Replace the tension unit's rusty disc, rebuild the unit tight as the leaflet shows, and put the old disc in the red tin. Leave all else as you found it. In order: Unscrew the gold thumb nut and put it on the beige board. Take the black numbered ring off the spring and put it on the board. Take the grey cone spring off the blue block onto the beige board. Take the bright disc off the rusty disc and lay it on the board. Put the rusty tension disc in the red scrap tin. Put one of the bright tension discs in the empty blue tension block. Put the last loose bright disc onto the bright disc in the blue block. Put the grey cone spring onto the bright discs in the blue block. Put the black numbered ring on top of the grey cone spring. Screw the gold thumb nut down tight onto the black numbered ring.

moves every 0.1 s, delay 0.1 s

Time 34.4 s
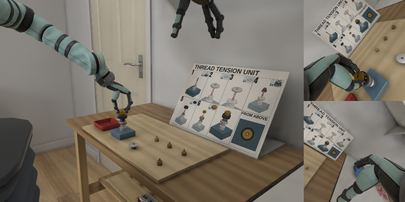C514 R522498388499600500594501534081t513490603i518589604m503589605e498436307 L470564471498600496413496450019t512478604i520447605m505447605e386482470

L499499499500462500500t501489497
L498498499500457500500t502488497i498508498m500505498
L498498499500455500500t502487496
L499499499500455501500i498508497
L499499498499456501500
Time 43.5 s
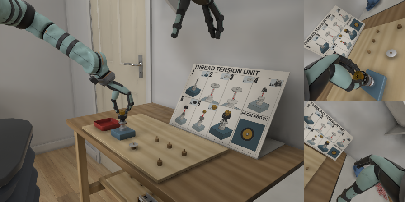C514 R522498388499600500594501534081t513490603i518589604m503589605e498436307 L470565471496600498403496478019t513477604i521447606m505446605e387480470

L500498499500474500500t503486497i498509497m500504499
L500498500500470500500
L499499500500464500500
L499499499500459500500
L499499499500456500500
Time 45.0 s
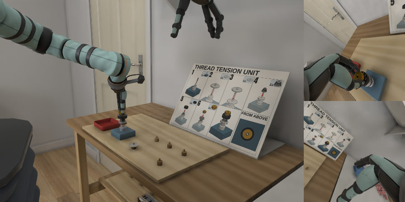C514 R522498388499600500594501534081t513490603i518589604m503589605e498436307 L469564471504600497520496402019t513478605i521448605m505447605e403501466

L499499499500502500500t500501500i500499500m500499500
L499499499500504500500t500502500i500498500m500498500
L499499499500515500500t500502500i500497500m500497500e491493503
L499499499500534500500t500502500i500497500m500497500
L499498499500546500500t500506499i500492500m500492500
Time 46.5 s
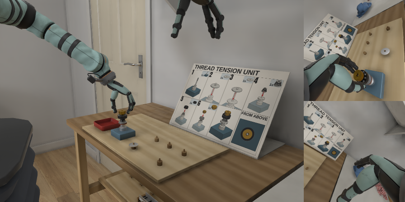C514 R522498388499600500594501534081t513490603i518589604m503589605e498436307 L470565472495600498400495504036t513485605i520437605m505437605e387479470

L500498498499530499500
L500498498499536500500e511521499
L500498498500543499500
L500498498500548499500
L500498498500550500500
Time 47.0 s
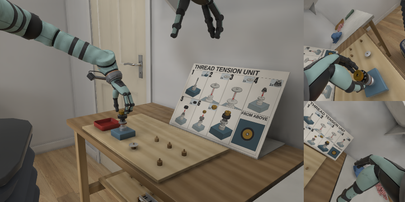C514 R522498388499600500594501534081t513490603i518589604m503589605e498436307 L470565471496600500426497567036t513485605i520437605m505437605e391488470

L500498498500550500500
L500498498500550500500e546511490
L499499498501550501500
L499498498501550501500
L499498498501550501500
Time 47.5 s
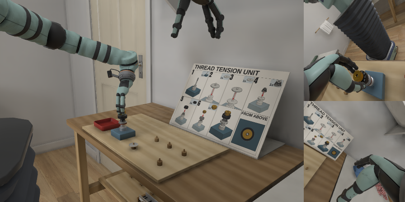C514 R522498388499600500594501534081t513490603i518589604m503589605e498436307 L470565470499600502513498599036t513485605i520437605m505437605e412497465

L499498499502550501500
L499498499502551501500
L499497499501551501500
L499497499501550500500
L499498499501550500500
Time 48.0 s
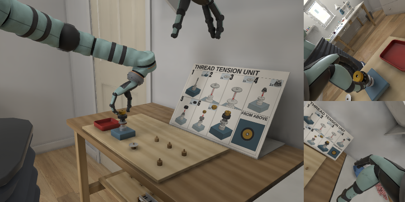C514 R522498388499600500594501534081t513490603i518589604m503589605e498436307 L470565469502600501589498545036t513485605i520437605m505437605e426498460

L499498499501538500500
L500498499501517500500
L500498499501504500500
hold
hold
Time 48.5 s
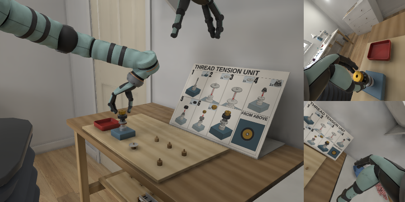C514 R522498388499600500594501534081t513490603i518589604m503589605e498436307 L469565469502600501600498501036t513485605i520437605m505437605e425500460

Lt499493500i500505500m500504501
hold
Lt500493500i500506500m500505500
Lt500494500i500506500m500506500
L499498499t500494500i500506500m500506500
Lt500500499i500506500m500506500
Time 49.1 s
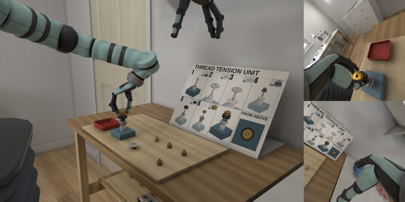C514 R522498388499600500594501534081t513490603i518589604m503589605e498436307 L469565469502600501600498502023t513478605i520443606m505442606e425500460

Lt500495499i500502499m500502499
Lt501490497i500504499m500503498
Lt502484496i499505498m500505497
Lt502483495i499506498m500506497
L499498499500488500500
L499498498500467500500i499507498m500507498
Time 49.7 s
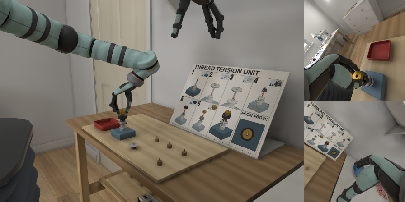C514 R522498388499600500594501534081t513490603i518589604m503589605e498436307 L469565469502600501600498502019t513477605i520446605m505444605e425500460

L499498498501453500500
L499498498501448500500
L499497498500448499500
L499498498500449499500
L500498499500450499500
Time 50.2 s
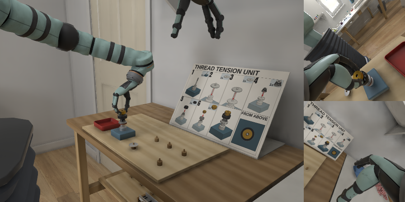C514 R522498388499600500594501534081t513490603i518589604m503589605e498436307 L470565469500600503565497576019t513476604i520446605m505445605e424498461

L500498499500452499500
L500498498500452500500
L500498499500451500500
L500498499500450499500
L500498499501449499500
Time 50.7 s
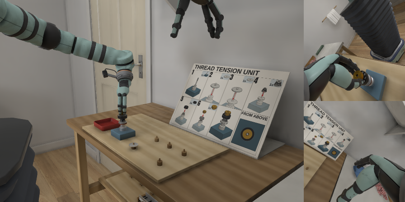C514 R522498388499600500594501534081t513490603i518589604m503589605e498436307 L471565470497600503475497597019t513476604i521445605m505445605e405497467

L500498499501452499500
L500498499501459499500
L500498499500466499500
L500498499500471499500
L500498499500474500500
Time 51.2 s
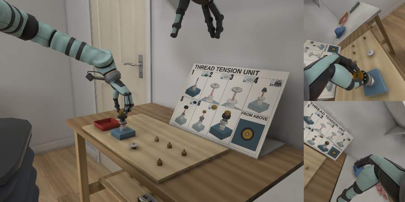C514 R522498388499600500594501534081t513490603i518589604m503589605e498436307 L471565471495600501411495545019t513476604i521445605m505445605e388488469

L500498500500477500500
L500498499500478500500
L499498499500477500500
L500498499500477499500
L500498499501478500500
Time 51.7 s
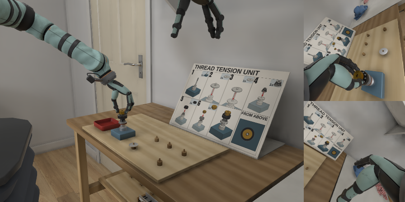C514 R522498388499600500594501534081t513490603i518589604m503589605e498436307 L470564471495600499400495500019t513476604i521445605m505445605e386481470

L499498499501478500500
L499498499500477499500
L500498500500475499500
L500498500500474500500
L500498499501479500500
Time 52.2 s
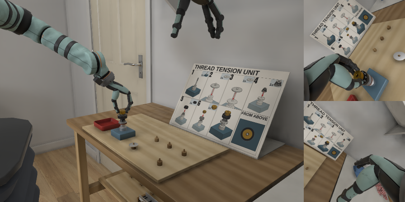C514 R522498388499600500594501534081t513490603i518589604m503589605e498436307 L470564471497600497410496457019t514476605i521445605m505446605e384485470

L500499499501490500500
hold
hold
L499497500500492500500t500486496
L500496500500485500500
